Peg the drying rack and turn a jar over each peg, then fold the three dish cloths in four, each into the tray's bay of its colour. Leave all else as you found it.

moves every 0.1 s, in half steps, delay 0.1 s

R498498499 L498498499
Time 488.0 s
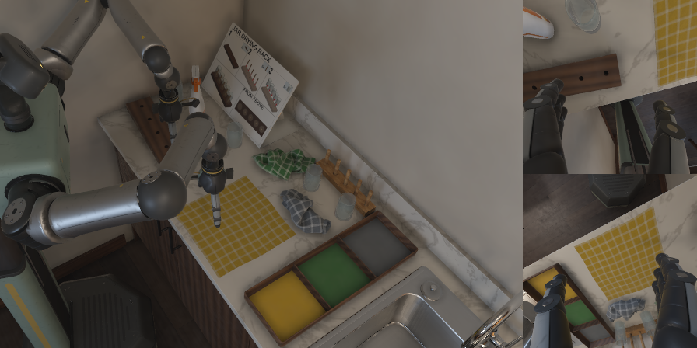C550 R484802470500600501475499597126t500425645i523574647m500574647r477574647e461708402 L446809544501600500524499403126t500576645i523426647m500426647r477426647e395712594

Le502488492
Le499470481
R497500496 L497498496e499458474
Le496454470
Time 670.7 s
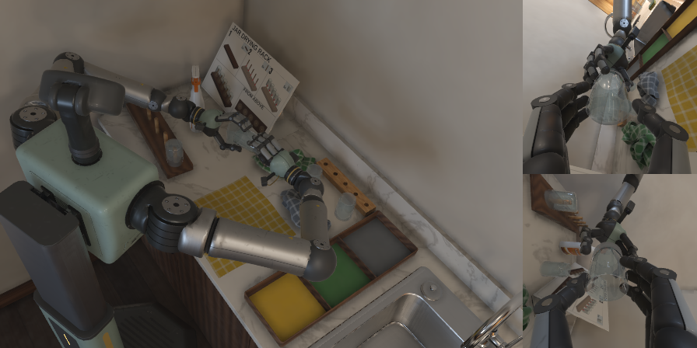C550 R517798524430496572490402486051t500462645i523523647m500530646r477521646e548764401 L502797535590507457476591465062t500542645i523464647m500463647r477463647e364766567

Lt500495500i500505500m500500499r500505500
Lt500495500i500505500m500499500r500505500
Lt500495500i500505500r500505500
Lt500495500i500506500r500506500
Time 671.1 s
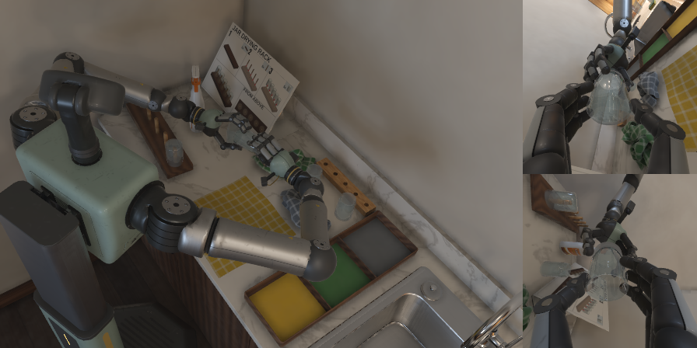C550 R517798524430497572490402486051t500462645i523523647m500530646r477521646e548764401 L502797535590507457476591465057t500537645i523469647m500463647r477469647e364766567

Lt500499500i500501500r500506500
Lr500506500
Lt500496499i500503499m500502499r500502499
Lt500490498i500506498m500505499r500503498
Lt500485497i500508498m500507499r500505498
Lr500506498
Li500508498r500507498
Lm500507499
hold
Lr500507499
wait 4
L496498500
hold
hold
R498498499t500507499i500496499m500497499r500497499
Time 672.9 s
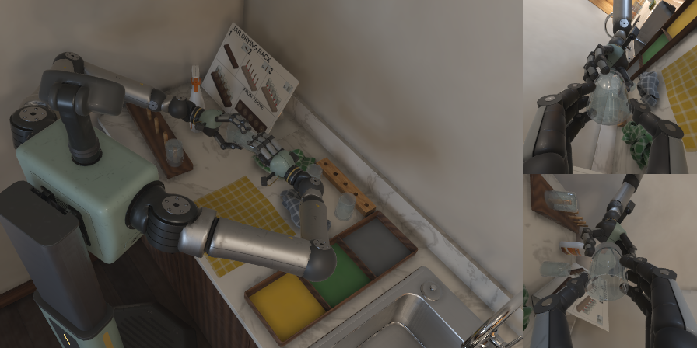C550 R517798524430496571490402486052t500460645i523523647m500530647r477522647e548764401 L502798535590508457476591465053t500534645i523471646m500464646r477473647e364766567

Rt500501500i500499500m500499500r500499500
Rt500499500i500501500m500501500r500501500
Ri500501500m500501500r500501500
Rt500499500i500501500m500502500r500502500
Ri500502500
Rt500495500i500506500m500505500r500505500
Rt500491500i500512500m500508500r500512500
Rt500488500i500517500m500511500r500518500
Rt500488500i500518500m500512500r500520500
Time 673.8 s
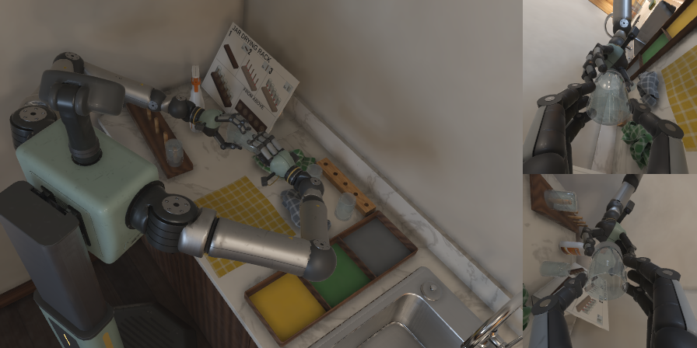C550 R517798524430496572490402485061t500456645i523529647m500535647r477527647e548764401 L502798535590508457476591465053t500534645i523471646m500464646r477473647e364766567

Rt500493500m500510500r500515500
Rt500497500m500506500
Rt500501500
hold
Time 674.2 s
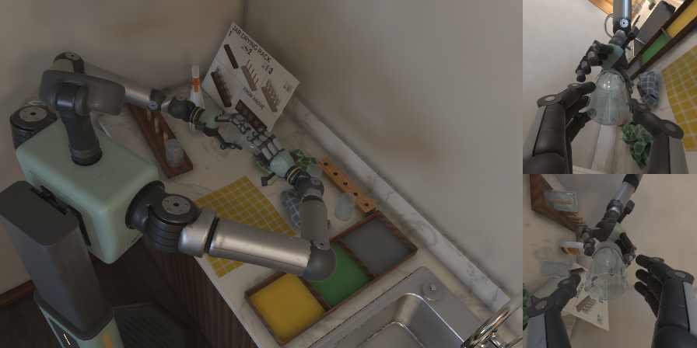C550 R517798524430496572490402486083t500446645i523546647m500547647r477546647e548764401 L502798535590508457476591465053t500534645i523471646m500464646r477473647e364766567

Rt500502500r500501500
Rt500503500
Rt500503500
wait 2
R508498491
R521498482
R535500474498500495500
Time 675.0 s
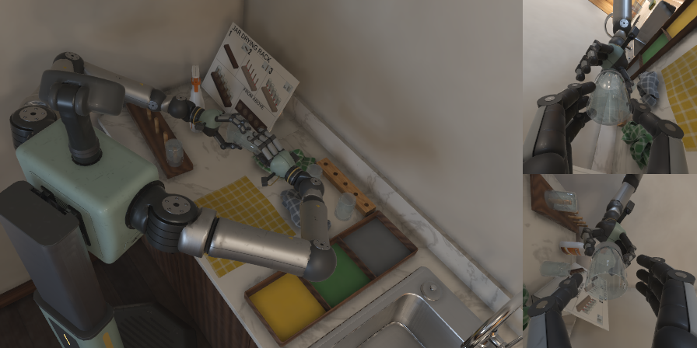C550 R518798524430496572490402486080t500450645i523547647m500548647r477547647e547764401 L502798535590508457476591465053t500534645i523471646m500464646r477473647e364766567

R542500475494500490500
R526500490492498486500 L493496501503498506500
R503500506490498481500 L486496504504496514500e493470505
R490500517488498477500 L480496507507494520500e487454507
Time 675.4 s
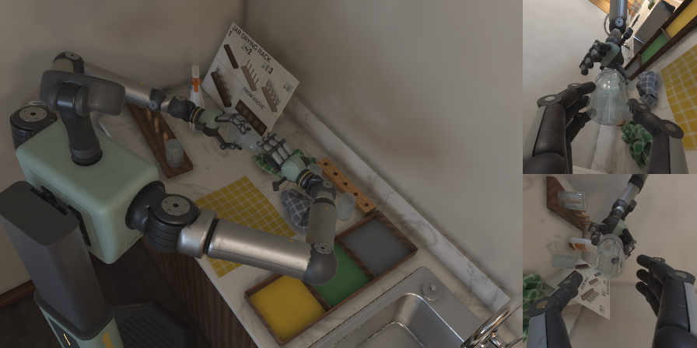C550 R526799519430503571484402489080t500450645i523547647m500548647r477548647e547761398 L502798535590510457474590466053t500534645i523471646m500464646r477473647e363765567

R486500520488496477500 L474496506510494526500e485446506
R486502520488496477500 L474494506511492529500e491440504
R488502521488498477500 L475496507511492529500e494444503
R488500521487498479500 L476496505511492529500
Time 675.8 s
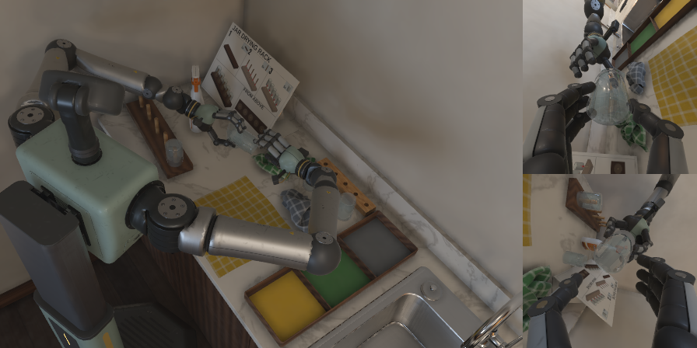C550 R524800524430521569468405497080t500450645i523547647m500548647r477548647e549755401 L498797536588529463459586470053t500534645i523471646m500464646r477473647e360753568

R489500519487498479500 L475496507512490532500
R489500519488498477500 L475496507511492529500
R487502518488498477500e503462536 L476496505511492529500
R486502520488496477500e502464542 L476496505511492529500
